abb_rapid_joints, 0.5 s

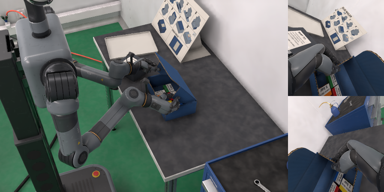R joints -8 16 -39 107 -52 -55 163, 544 -109 127, 85 43 -31, 36 -89 -27, 5, tips 16 31 124, 24 51 125, 6 54 124, -13 48 120. L joints -4 23 -44 108 -49 -62 169, 543 115 130, 86 -41 -31, -33 -90 27, 2, tips 17 -35 124, 24 -53 125, 6 -55 125, -14 -43 56. Torso joints 764. Base. Camera 51 -1138 1271, 22 67 -70, 94 -33 -2
T_ROB_R: MoveAbsJ [-8.0,15.5,-38.8,106.6,-52.0,-55.2,162.6], vmax, fine, tool0;
T_ROB_R: g_MoveTo 5.3;
T_ROB_R: Set_thumb [15.8,30.9,123.5];
T_ROB_R: Set_index [23.8,51.3,125.1];
T_ROB_R: Set_middle [5.6,54.2,123.9];
T_ROB_R: Set_ring [-12.7,48.1,120.2];
T_ROB_L: MoveAbsJ [-3.5,22.6,-43.8,107.7,-49.2,-61.9,169.1], vmax, fine, tool0;
T_ROB_L: g_MoveTo 2.4;
T_ROB_L: Set_thumb [16.7,-35.0,123.9];
T_ROB_L: Set_index [24.0,-52.8,125.2];
T_ROB_L: Set_middle [5.6,-55.0,125.0];
T_ROB_L: Set_ring [-13.6,-42.9,56.5];
Set_torso [763.8];
Set_base [0.0,0.0,0.0];

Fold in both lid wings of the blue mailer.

T_ROB_R: MoveAbsJ [-11.8,15.0,-38.3,111.2,-51.2,-54.2,156.3], vmax, fine, tool0;
T_ROB_R: g_MoveTo 20.3;
T_ROB_R: Set_thumb [16.8,28.6,123.6];
T_ROB_R: Set_index [25.0,66.1,123.6];
T_ROB_R: Set_middle [5.6,59.5,124.8];
T_ROB_R: Set_ring [-14.0,59.5,121.1];
T_ROB_L: MoveAbsJ [-3.5,22.9,-43.9,107.8,-48.3,-61.3,168.6], vmax, fine, tool0;
T_ROB_L: g_MoveTo 0.0;
T_ROB_L: Set_thumb [20.1,-44.9,120.9];
T_ROB_L: Set_index [24.0,-49.5,123.8];
T_ROB_L: Set_middle [5.6,-46.9,120.7];
T_ROB_L: Set_ring [-13.5,-43.0,56.5];
Set_base [0.0,0.1,0.0];
